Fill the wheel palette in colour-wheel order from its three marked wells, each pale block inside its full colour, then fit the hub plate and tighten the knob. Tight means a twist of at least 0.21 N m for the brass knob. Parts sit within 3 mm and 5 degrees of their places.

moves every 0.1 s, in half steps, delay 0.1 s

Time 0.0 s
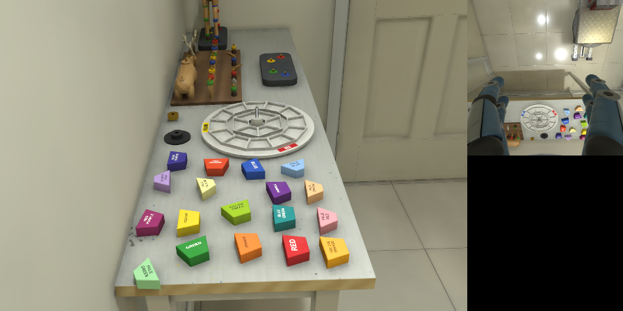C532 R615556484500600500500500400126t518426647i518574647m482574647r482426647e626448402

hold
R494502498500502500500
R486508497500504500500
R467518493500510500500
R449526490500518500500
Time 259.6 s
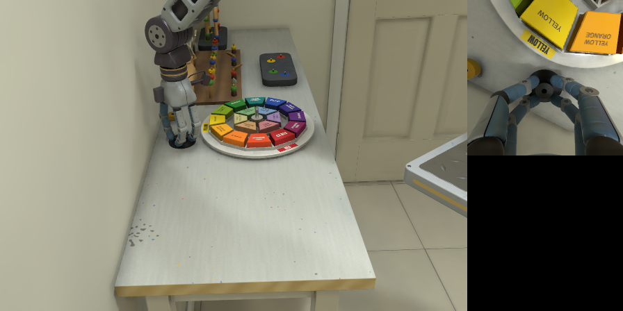C532 R463633485500600500559500419017t518484647i518516647m482517646r482484646e526512446

Rt500506500i500495500m500496500
Rt500505500i500495500m500496500r500505500
Rt500506500i500495500m500496500r500505500
Rt500501500i500500499m500496500r500499500
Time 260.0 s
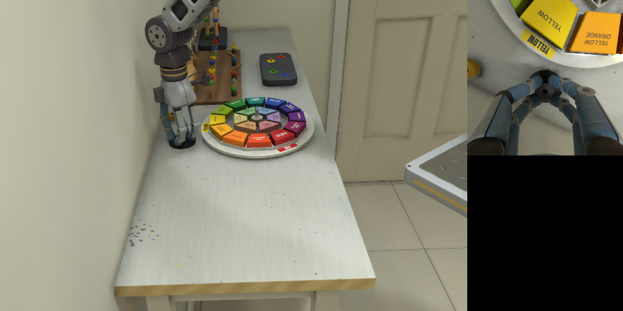C532 R463633485500600500559500419006t518490647i518512647m482512646r482488647e526512446

Rt500499499i500500499m500495500
Rt500505498i500493498m500496499r500506498
Rt500510496i500487495m500492496r500514495
Rt500511496i500487495m500491495r500515494
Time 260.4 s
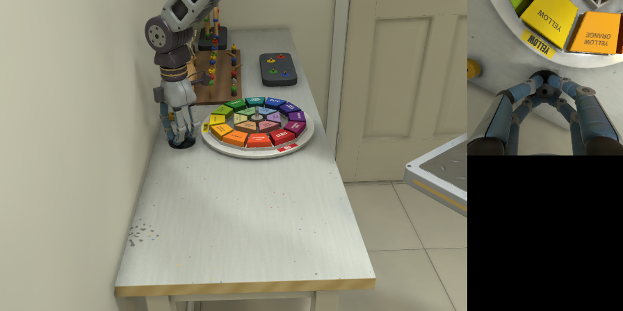C532 R463633485500600500559500419002t519492646i518510646m482509647r482489647e526512446

Ri500489495m500491495
Rr500509496
hold
R498498500
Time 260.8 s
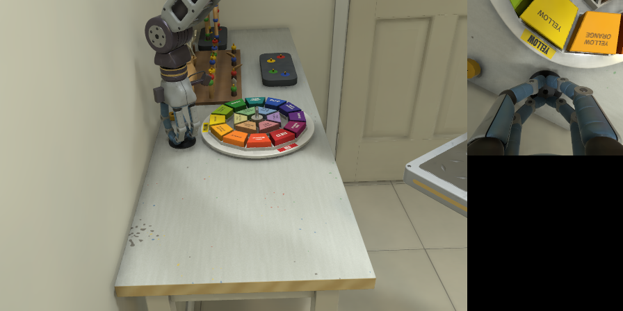C532 R463633485500600500559500419000t519495646i518508646m482507645r482494645e526512446

R498494500
R500484500
R504474500
R506464502
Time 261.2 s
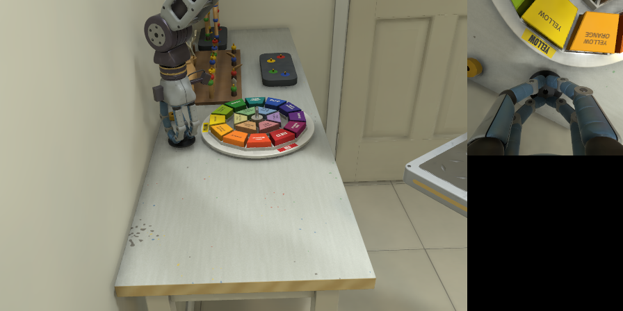C532 R462631485499600500559500419000t519495646i518508646m482507645r482494645e526510445

R510456501
R520454504500504498500
R533460507500508498500
R549470514500514500500
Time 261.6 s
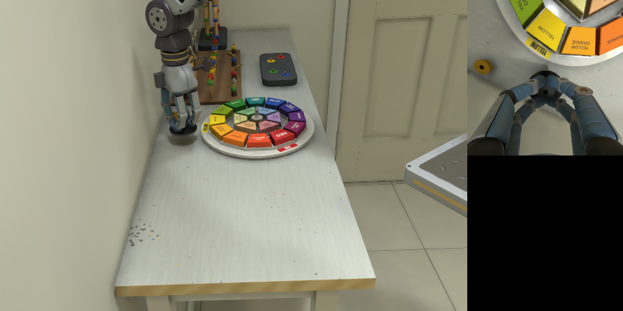C532 R466622486500600500557500418000t519495646i518508646m482507645r482494645e530501445

R566476517500518500500
R574482520500522500500
R576488520500522498500
R578490522500522498500
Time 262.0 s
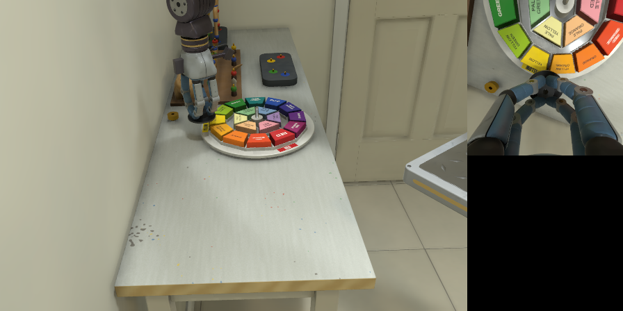C532 R479618489500600500546500411000t519495646i518508646m482507645r482494645e537491448

R578490522500522500500
R576490522500524500500
R576492522500524500500
R572492520500522498500
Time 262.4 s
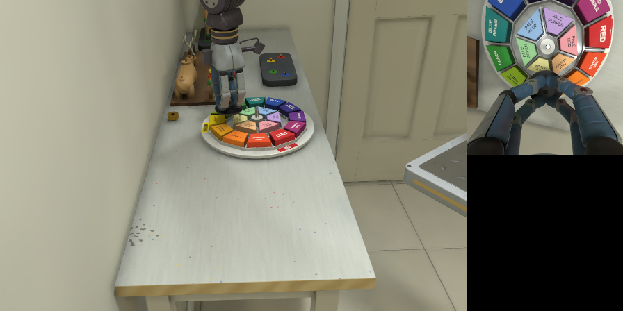C532 R495616494500600500530500405000t519495646i518508646m482507645r482494645e545484452

R564490517500518498500
R547496512500512500500
R529504510500508500500
R514510505
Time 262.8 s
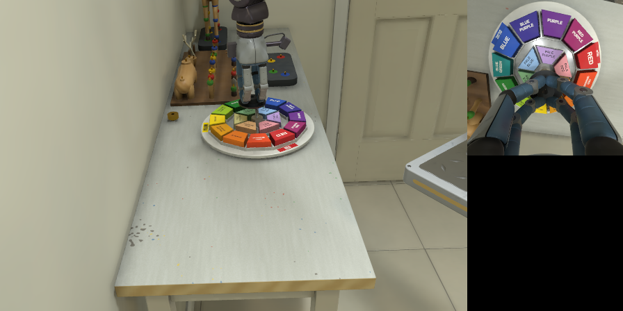C532 R507615497499600500519501402000t519495646i518508646m482507645r482494645e551480454

R506512500500502498500
hold
R500504500
hold
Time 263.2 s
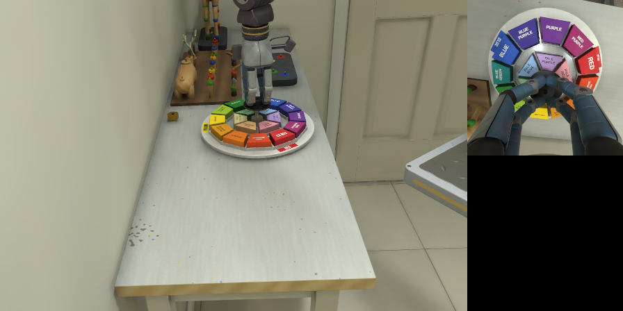C532 R508617497500600500518500402000t519495646i518508646m482507645r482494645e550481455

hold
hold
R500500498
hold
hold
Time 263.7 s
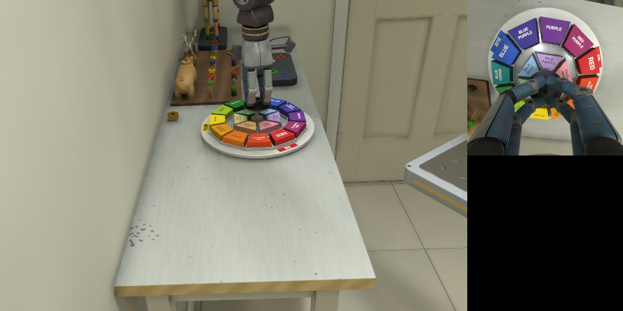C532 R508617497500600500518500402000t519495646i518508646m482507645r482494645e550481455

hold
R500502500500500502500
hold
R500504500
R498504500
